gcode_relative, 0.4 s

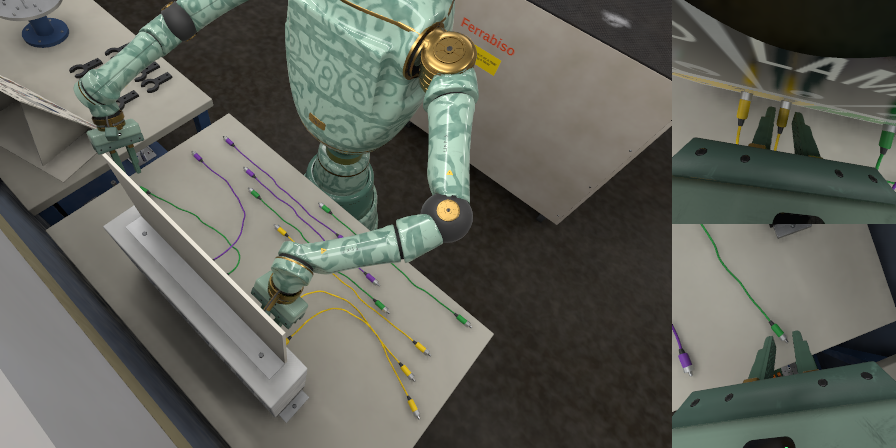R 566 -263 76, 20 39 -90, 98 -15 15, 25. L 589 290 83, 41 1 -91, 2 -100 0, 25. Base. Camera 721 508 982, -41 -28 -87, -68 73 9

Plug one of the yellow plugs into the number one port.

T2 G91 G1 X-1.7 Y0.3 Z5.2 A0.0 B0.0 C0.0 S24.5
M100 (base) -0.3 -0.1 0.0
